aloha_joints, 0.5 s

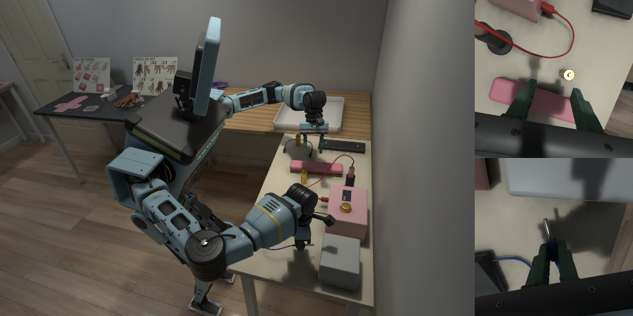R joints 112 34 -86 93 -96 91 -138, 544 -165 856, 0 0 -100, 29 -96 0, 13. L joints 112 56 -72 103 99 -86 -32, 521 242 952, 6 -34 -94, -98 -18 0, 50. Torso joints 369. Base. Camera 643 -763 1649, -35 74 -58, 93 35 -11
[1.959, 0.970, -1.250, 1.806, 1.730, -1.497, -0.555, 0.46, 1.961, 0.593, -1.494, 1.630, -1.676, 1.585, -2.405, 0.12, 0.369, 0.000, 0.000, 0.000]

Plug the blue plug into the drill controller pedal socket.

[1.959, 0.970, -1.250, 1.806, 1.731, -1.497, -0.555, 0.46, 1.974, 0.402, -1.485, 1.547, -1.680, 1.604, -2.264, 0.00, 0.369, 0.000, 0.000, 0.000]
